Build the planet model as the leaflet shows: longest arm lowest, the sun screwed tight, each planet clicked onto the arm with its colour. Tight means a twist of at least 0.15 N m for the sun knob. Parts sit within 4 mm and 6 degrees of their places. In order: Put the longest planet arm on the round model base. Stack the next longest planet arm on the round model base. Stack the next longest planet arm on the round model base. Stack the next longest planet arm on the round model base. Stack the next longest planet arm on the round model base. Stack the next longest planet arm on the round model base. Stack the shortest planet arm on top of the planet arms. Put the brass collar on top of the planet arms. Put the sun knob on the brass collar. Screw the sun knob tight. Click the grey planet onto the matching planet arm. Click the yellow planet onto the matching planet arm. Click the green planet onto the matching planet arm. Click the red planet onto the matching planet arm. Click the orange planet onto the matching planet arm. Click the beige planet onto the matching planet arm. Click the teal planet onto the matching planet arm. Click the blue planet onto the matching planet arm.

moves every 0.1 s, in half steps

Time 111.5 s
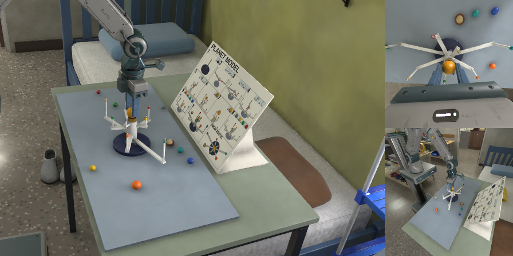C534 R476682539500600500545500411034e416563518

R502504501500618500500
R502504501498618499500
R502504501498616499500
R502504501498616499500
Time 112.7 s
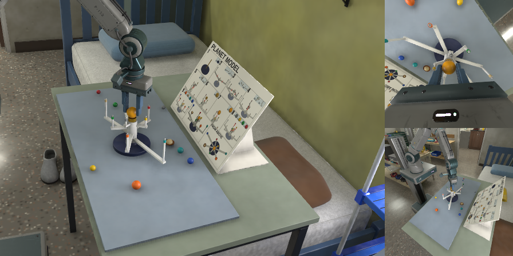C534 R476682540500600500408500539034e409566541

R500500500500528500500
hold
hold
R501498498499476502514
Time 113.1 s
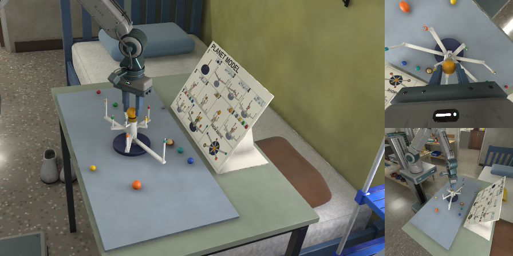C534 R476682540500600500410500543034e408567543

R501498498499448502511
R500498500500416500500
R499498502500394500500
R500498500502382501500
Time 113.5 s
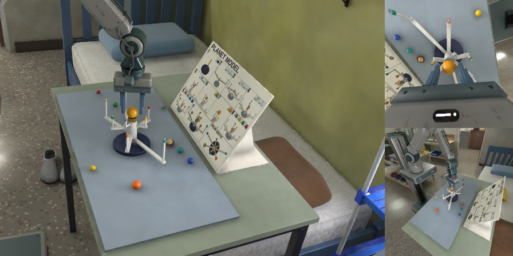C534 R476682540500600500402500482045e410565538

R501500498502378501500
R501500498502378501500
R500500500500380500500
R499500502500380500500
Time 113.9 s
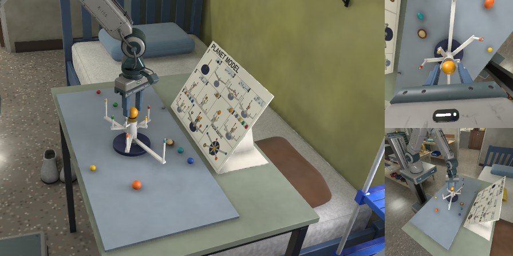C534 R476682539500600500449500414045e413563529

R500500500500378500500
R500500500500378500500
R500500500500380500500
R500500500501380502500
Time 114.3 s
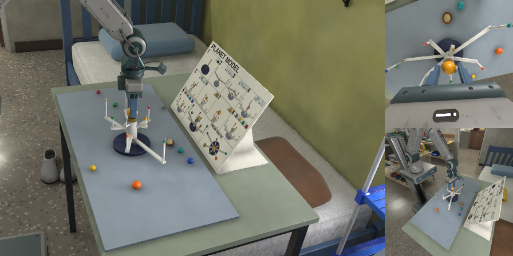C534 R476682540500600500533500405045e415562521

R500500500501380502500
R501500498500378500500
R500500500500378500500
R500500500500380500500
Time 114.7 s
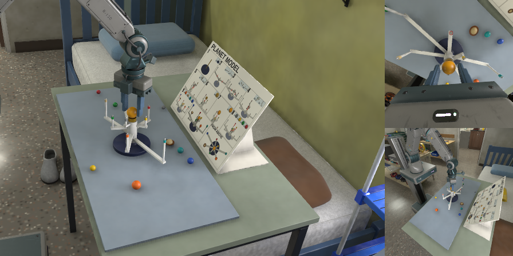C534 R476682539500600500593500463045e418563513

R500500500502380501500
R498500499502380501500
R498500499500378500500
R500500500500378500500
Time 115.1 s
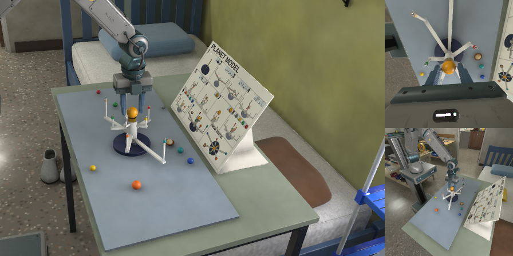C534 R476682539500600500589500546045e420564505

R500500500500380500500
R500502500502380501500
R500502500502380501500
R502500501500378500500
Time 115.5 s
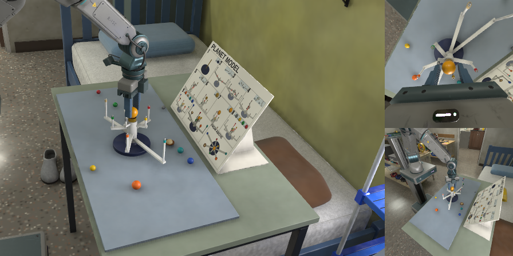C534 R476682539500600500523500597045e423567496

R500500500500386500500
R500500500500426500500
R500500500500478500460
R500500500500542500460
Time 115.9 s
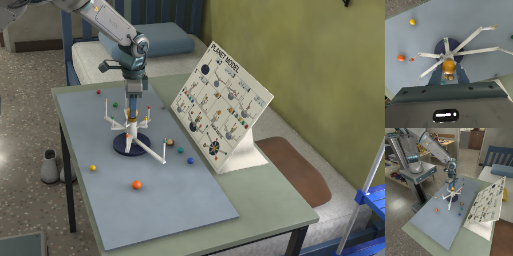C534 R476682539500600500484500599033e425570491

R500502500500590500466
R500502500500614500500
R500504500500616500500
R500504500500616500500
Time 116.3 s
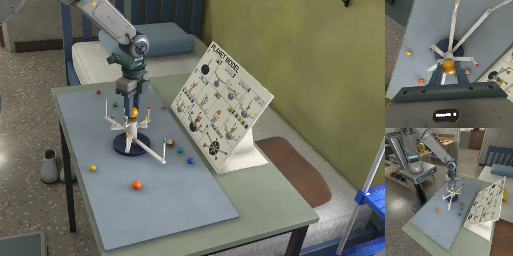C534 R476682539500600500558500582033e423567498

R500504500500616500500
R500504500500618500500
R500504500498618499500
R500504500498616499500
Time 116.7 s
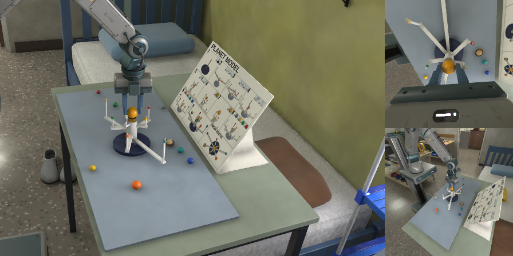C534 R476682539500600500599500512033e420564506

R500504500498616499500
R500504500500616500500
R502504501500618500500
R502504501498618499500
